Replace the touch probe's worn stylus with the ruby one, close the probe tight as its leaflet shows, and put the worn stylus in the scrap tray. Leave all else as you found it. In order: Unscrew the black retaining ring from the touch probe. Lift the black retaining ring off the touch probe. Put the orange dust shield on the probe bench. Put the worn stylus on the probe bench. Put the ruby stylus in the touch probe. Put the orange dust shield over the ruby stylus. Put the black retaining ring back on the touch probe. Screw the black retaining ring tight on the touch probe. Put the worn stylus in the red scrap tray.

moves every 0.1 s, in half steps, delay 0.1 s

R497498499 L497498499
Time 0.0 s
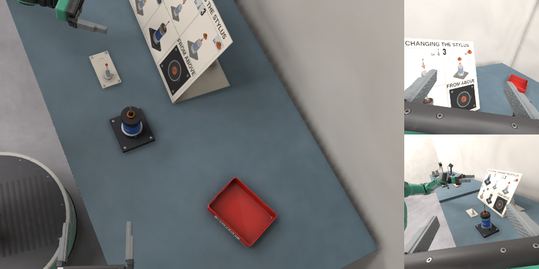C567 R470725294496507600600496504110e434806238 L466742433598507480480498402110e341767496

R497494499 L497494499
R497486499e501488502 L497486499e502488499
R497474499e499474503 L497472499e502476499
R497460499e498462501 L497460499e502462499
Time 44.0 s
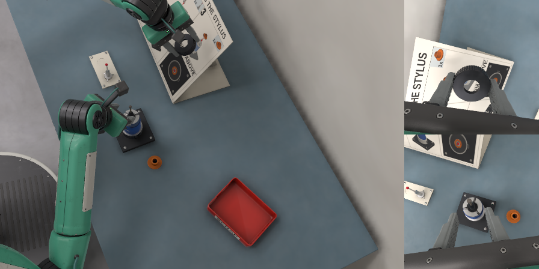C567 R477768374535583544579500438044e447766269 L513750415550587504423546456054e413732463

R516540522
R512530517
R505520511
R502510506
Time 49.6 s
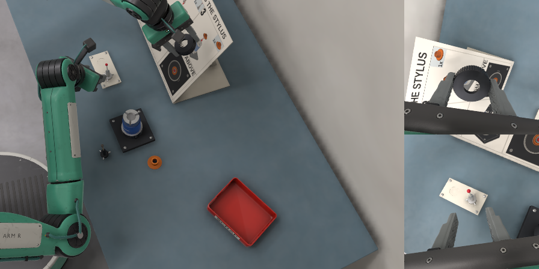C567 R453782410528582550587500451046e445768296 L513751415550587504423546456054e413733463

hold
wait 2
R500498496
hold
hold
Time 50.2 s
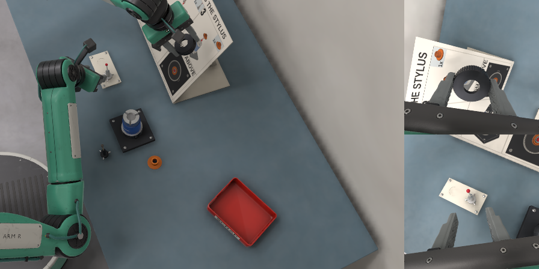C567 R454782410528582550587500451046e445768295 L513750415550587504423546456054e413733463

hold
R505508511
R512520528
R521536543
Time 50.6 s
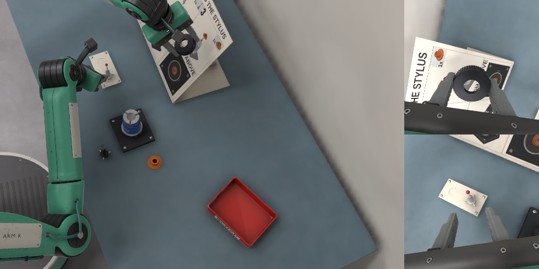C567 R455784412528582550587500451046e445768296 L513750415550587504423546456054e413733463

R524546551
R519554540
R511556526
R505546511
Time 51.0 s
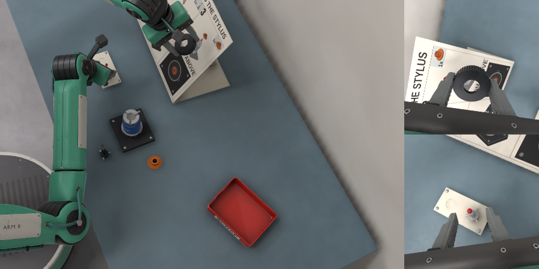C567 R459794421528582550587500451046e444768302 L513751415550587504423546456054e413733463

R502530506
R502518504
R501512502
hold
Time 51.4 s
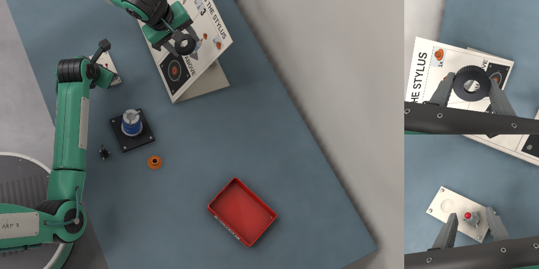C567 R460801423528582550587500451046e442769303 L513750415550587504423546456054e413733463

R499500498
hold
hold
R498498496500498500461
hold
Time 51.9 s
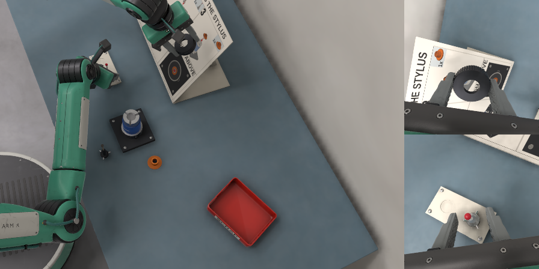C567 R460801423528582550587500451046e442769303 L513750415550587504423546456054e413733463

hold
hold
hold
hold
R499494498
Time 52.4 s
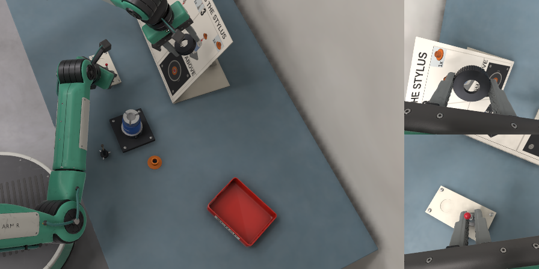C567 R460801423528582550588500452011e442769303 L513750415550587504423546456054e413733463

R501476491
R507454480
R519436457
R529430435
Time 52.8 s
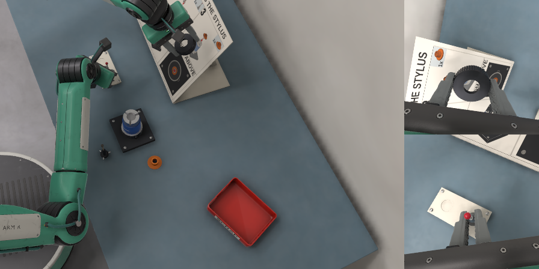C567 R461795420528582551588500452011e443768302 L513750415550587504423546456054e413733463

R537430419
R541432413
R542436410
R541442408
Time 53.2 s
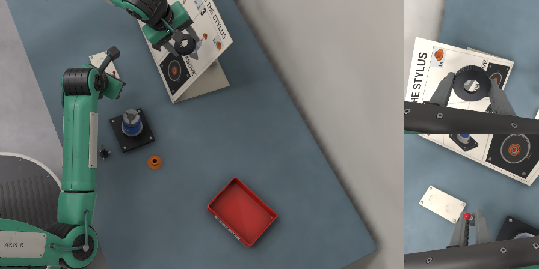C567 R469781404528582551588500452011e450764289 L513750415550587504423546456054e413733463

R543448408
R543456408
R536482422
R527506441
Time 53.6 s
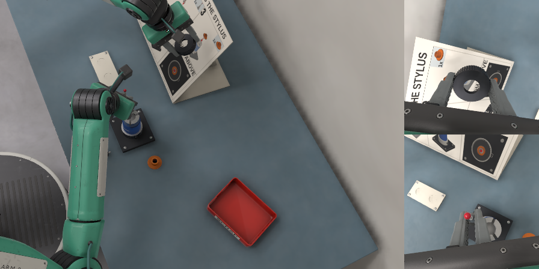C567 R478771385528581551588500452011e455759273 L513750415550587504423546456054e413733463

R513520469
R503520488
R497512499
hold
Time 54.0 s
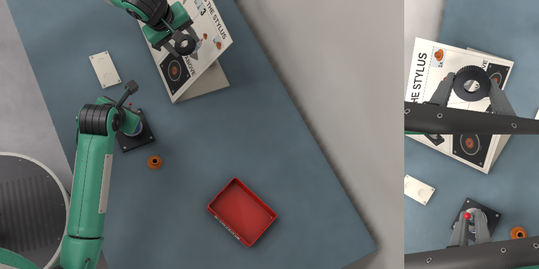C567 R481775379528582551588500452011e454758264 L513750415550587504423546456054e413733463

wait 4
R498498501
hold
R498498501
hold
hold
hold
R497502499
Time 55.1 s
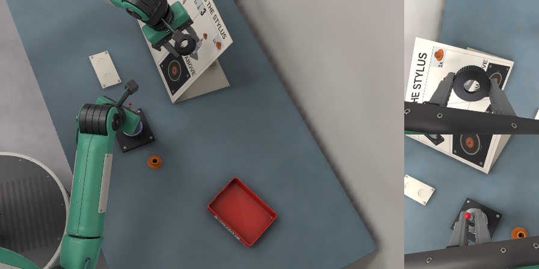C567 R481775380528582551588500452011e454759264 L513750415550587504423546456054e413733463

R497508499
R497510499
R497510499
R497508499
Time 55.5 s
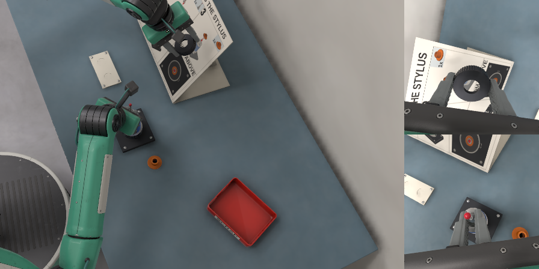C567 R481777380528582551588500452011e453759264 L513750415550587504423546456054e413733463

R497510499
R497510499
R497508499
hold
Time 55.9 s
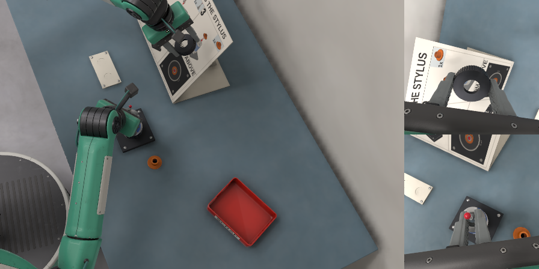C567 R481779380528581551588500452011e452760264 L513750415550587504423546456054e413733463

R497498499
hold
hold
hold
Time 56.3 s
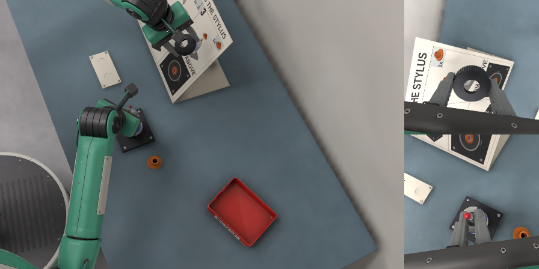C567 R481779380528582551588500452011e452760264 L513750415550587504423546456054e413733463

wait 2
R498498501500502500529
R498496501
R497496499500500500500
R498492496
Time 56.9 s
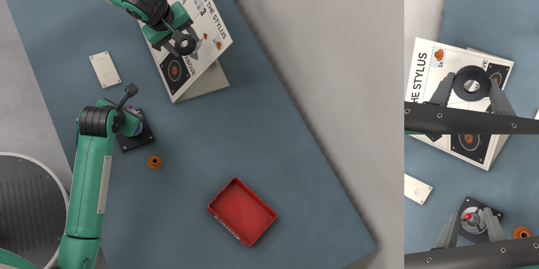C567 R481779380528582550587500451040e452760264 L513750415550587504423546456054e413733463

R493480490
R488466481
R484454472
R483452466
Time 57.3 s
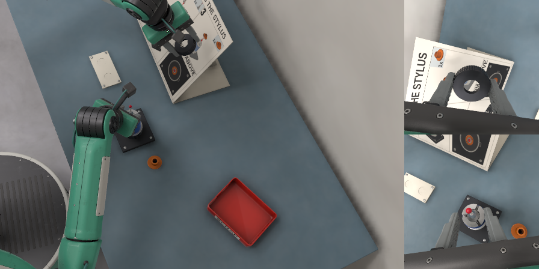C567 R479774377528582551588500452040e453759263 L513750415550587504423546456054e413733463

R494470459498506501500
R505496456498514501507
R522530449498520501500
R533556445501526502500
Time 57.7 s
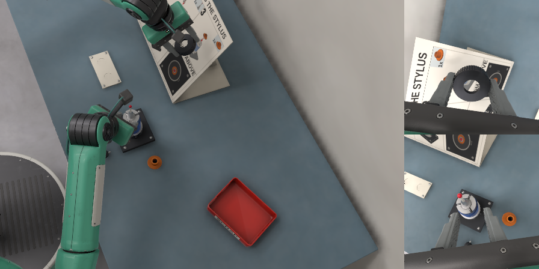C567 R479770369531582548584500446040e453757257 L513750415550587504423546456054e413733463

R542570441498528501500
R541572443498528501500
R539568449498526501500
R532560454500524500500
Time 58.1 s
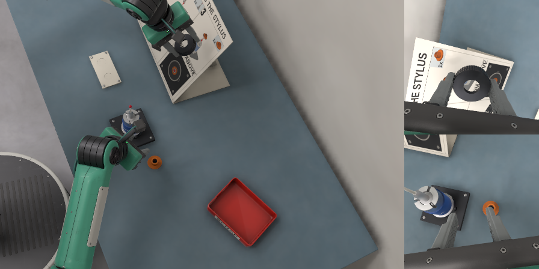C567 R488785357538583541572501431047e446760248 L513750415550587504423546456054e413733463

R523540466499518498500
R514524477499510498500
R506510489
R501502497500502500500
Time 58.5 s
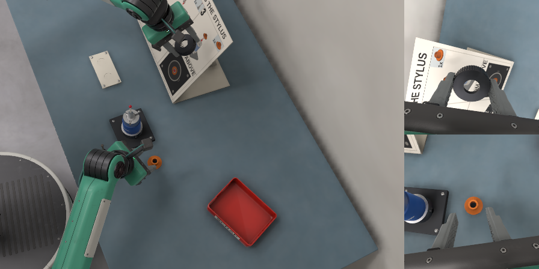C567 R493793350543583536564500423047e441762244 L513750415550587504423546456054e413733463

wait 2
R497498499
hold
R501506502
R508518509
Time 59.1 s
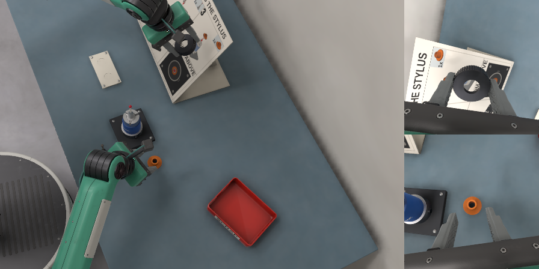C567 R493793350543583536564500423047e441763243 L513750415550587504423546456054e413733463

R515530515
R521538519
R519538518
R513528514
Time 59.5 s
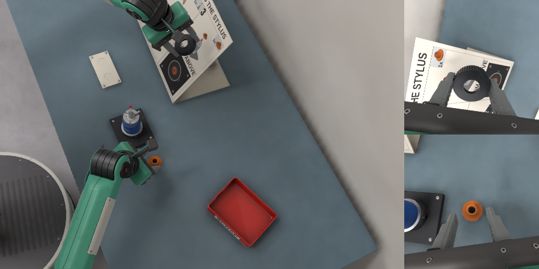C567 R496799353543583536564500423047e441764247 L513750415550587504423546456054e413733463

R508518508
R504510505
R501506502
hold
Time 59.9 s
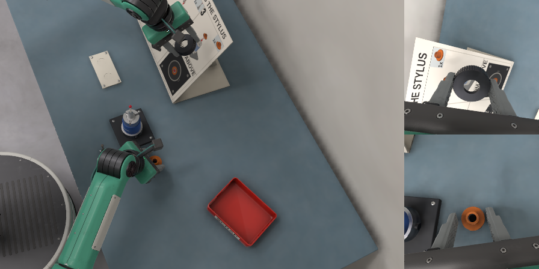C567 R499804355543583536564500423047e441766249 L513750415550587504423546456054e413733463

hold
hold
R499498498500500500467
hold
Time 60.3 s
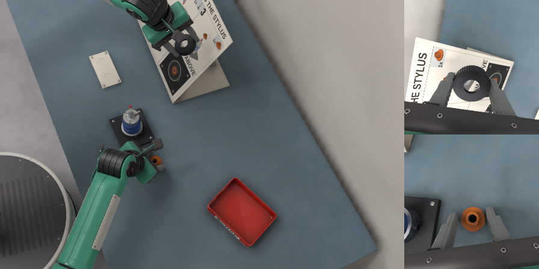C567 R499804355543583536564500423045e441766249 L513750415550587504423546456054e413733463

hold
R498498501
hold
R498498501499500498494
R497486499
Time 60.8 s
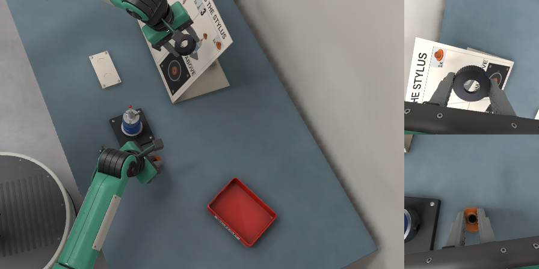C567 R499804355543583536564500423019e441766249 L513750415550587504423546456054e413733463

R496466502500498500500
R497438503500494500500
R494414507500492500500
R488400514500490500500
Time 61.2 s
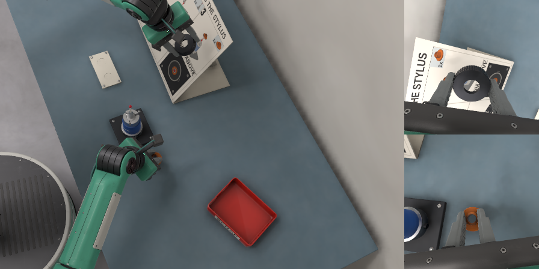C567 R499795356542583537566500425019e443764249 L513750415550587504423546456054e413733463

R482396523500490500500
R475396532501490502500
R470402541499490503500
R464410548498488501500
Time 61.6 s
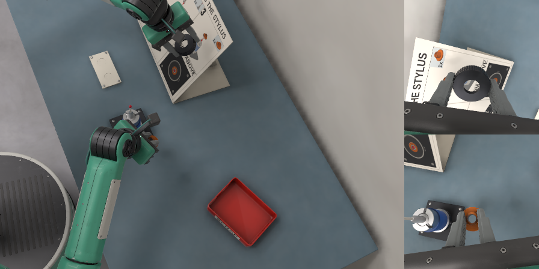C567 R494774361539583540571500429019e450758253 L513750415550587504423546456054e413733463

R455418558500488500500
R451434564500490500500
R448456568500490500500
R456482556500492500500
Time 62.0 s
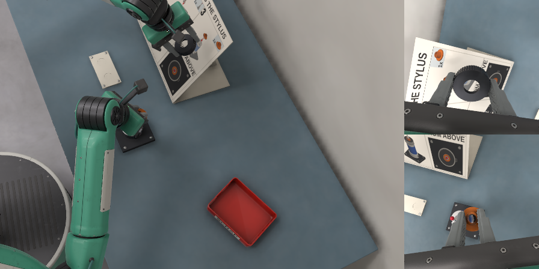C567 R486759373536583542576500435019e458754265 L513750415550587504423546456054e413733463

R472506531
R487516510502498499500
hold
hold
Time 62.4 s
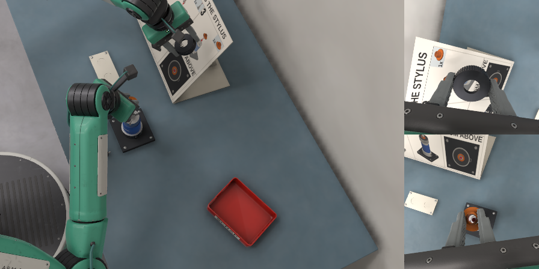C567 R481760380535583544578500438019e458755272 L513750415550587504423546456054e413733463

R500498500
hold
R497502499
R497506497
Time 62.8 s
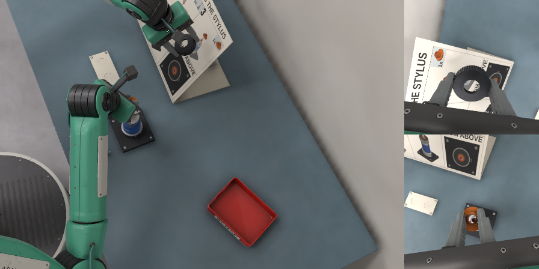C567 R481760380535583544578500438019e458755272 L513750415550587504423546456054e413733463

R498516496
R499530498
R497544499
R496552500
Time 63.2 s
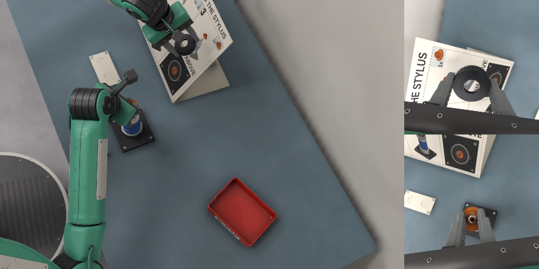C567 R481765380535583544578500438019e457756271 L513750415550587504423546456054e413733463

R497550499
R497544499
R497534499
R497522499
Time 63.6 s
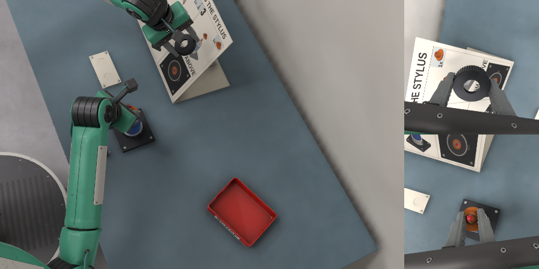C567 R481775380535583544578500438019e453760269 L513750415550587504423546456054e413733463

R499514498
R499508498
R497506499
R497504499
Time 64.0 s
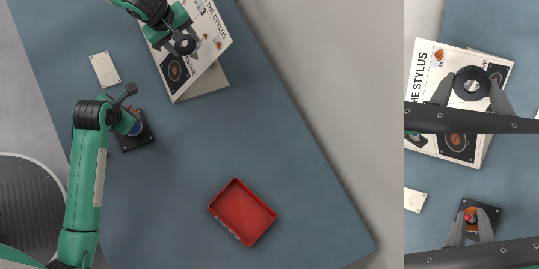C567 R481779380535583544578500438019e452762268 L513750415550587504423546456054e413733463

R497502499500500500523
hold
R497500499
hold
